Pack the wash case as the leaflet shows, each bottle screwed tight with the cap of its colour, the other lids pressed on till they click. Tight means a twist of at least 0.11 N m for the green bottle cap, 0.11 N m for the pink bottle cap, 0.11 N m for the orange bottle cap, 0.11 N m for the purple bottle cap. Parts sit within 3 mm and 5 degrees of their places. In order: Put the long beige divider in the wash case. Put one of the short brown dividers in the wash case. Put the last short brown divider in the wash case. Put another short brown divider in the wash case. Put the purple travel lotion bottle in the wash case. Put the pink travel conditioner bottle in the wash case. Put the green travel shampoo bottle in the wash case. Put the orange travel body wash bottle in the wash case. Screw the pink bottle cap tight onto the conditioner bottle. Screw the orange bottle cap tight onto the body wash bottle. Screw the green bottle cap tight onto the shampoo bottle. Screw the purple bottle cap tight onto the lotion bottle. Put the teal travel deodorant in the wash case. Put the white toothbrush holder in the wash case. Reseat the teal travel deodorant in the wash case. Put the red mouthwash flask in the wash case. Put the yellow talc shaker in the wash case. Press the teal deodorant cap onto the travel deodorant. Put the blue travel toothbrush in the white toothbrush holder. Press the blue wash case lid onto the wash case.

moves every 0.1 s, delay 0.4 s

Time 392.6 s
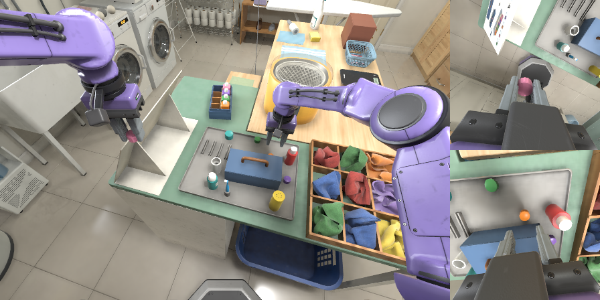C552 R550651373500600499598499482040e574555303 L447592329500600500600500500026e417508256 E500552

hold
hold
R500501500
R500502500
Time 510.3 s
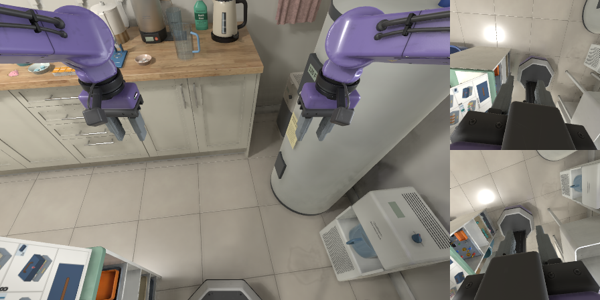C552 R552591329500600500600500500039e588509252 L447591329500600500600500500041e424505252 E500552

R502498496 L502498497e506498500 B507501503
B511501501
B522501501
B534501499
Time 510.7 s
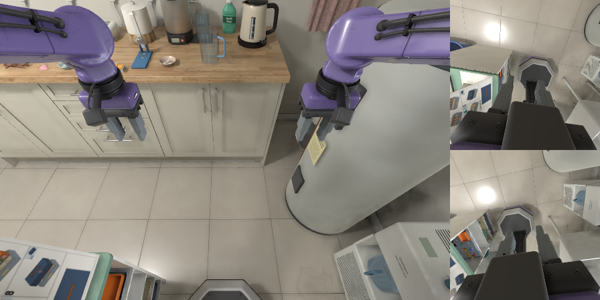C552 R553591329500600499600500500039e588509256 L447591329500600500600500500041e424505252 E500552

B544500497
B553500496
B560500497
B565500498
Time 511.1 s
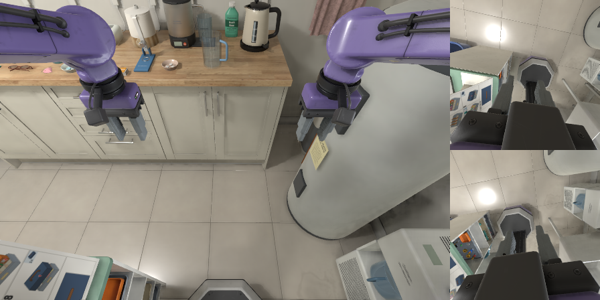C551 R553590330500600501600500500039e587509258 L447590330500600502600500500041e424505255 E500552

B567500498
B568500498
B566500498
B562500499
